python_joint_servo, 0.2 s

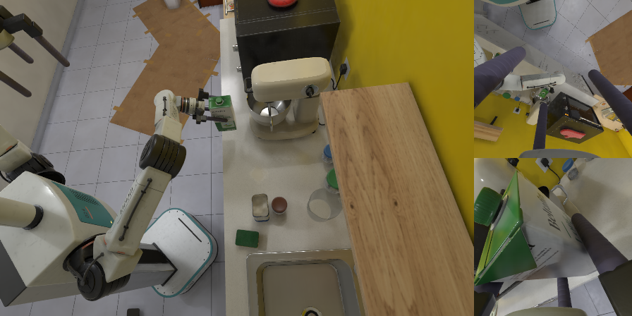R joints 111 -8 50 75 30 113 90, 753 -26 1122, 65 -64 -41, -71 -71 -1, 85. L joints 170 27 61 79 49 -163 124, 371 139 1603, 0 0 -100, 0 100 0, 116. Torso joints 846. Camera 422 -564 2013, 20 35 -91, 67 -73 -13
right.servo_j([1.932, -0.131, 0.872, 1.309, 0.517, 1.966, 1.573])
right.gripper.move(0.085)
left.servo_j([2.974, 0.473, 1.069, 1.384, 0.857, -2.850, 2.166])
left.gripper.move(0.116)
torso.move(0.846)

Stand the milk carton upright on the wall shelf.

right.servo_j([1.943, -0.131, 0.874, 1.313, 0.520, 1.971, 1.565])
right.gripper.move(0.079)
left.servo_j([2.975, 0.474, 1.071, 1.387, 0.856, -2.848, 2.167])
